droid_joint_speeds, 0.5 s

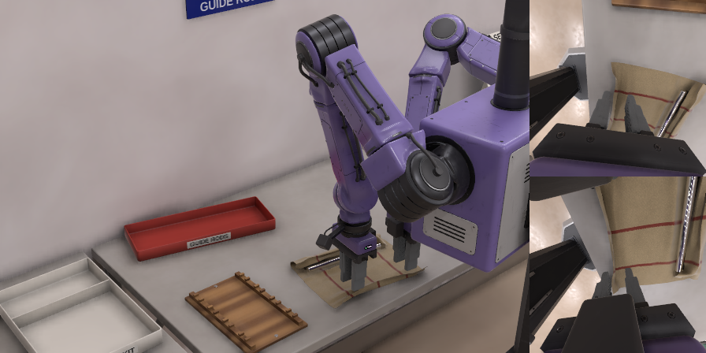R joints 108 5 52 127 -82 -59 59, 254 -10 846, 0 0 -100, 97 -24 0, 28. L joints 134 -4 24 137 -92 -17 16, 288 129 847, 0 0 -100, 97 -24 0, 28. Torso joints 782. Base. Camera -582 1209 1815, 64 -61 -46, -70 -72 -2

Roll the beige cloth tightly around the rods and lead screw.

[-0.03, -0.04, -0.02, -0.01, -0.05, 0.01, 0.05, 0.68, -0.08, 0.01, 0.00, -0.01, -0.20, -0.05, 0.20, 0.72, 0.000, 0.000, 0.000, 0.000]
